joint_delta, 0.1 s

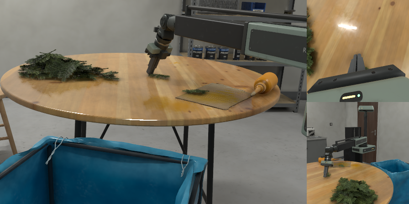R joints 70 376 6 -63 -12, 416 -944 768, 24 -39 -89, -86 -52 0, 1. Torso joints 495. Camera 617 606 1104, -14 -95 -30, -99 13 5

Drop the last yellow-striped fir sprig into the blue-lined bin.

R500499500501500499 T523
